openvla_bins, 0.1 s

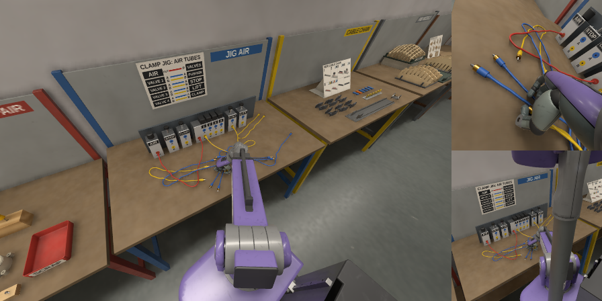R -16 143 1013, 10 75 66, -97 -8 24, 7, tips 18 30 104, 18 66 104, 7 36 86, -9 31 78, -19 32 70. Base. Camera 838, 0 -68 -73

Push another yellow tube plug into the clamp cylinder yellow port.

130 126 128 128 128 128 20 128 128 128 128 128 128 128 128 128 128 128 128 128 128 128 128 128 128
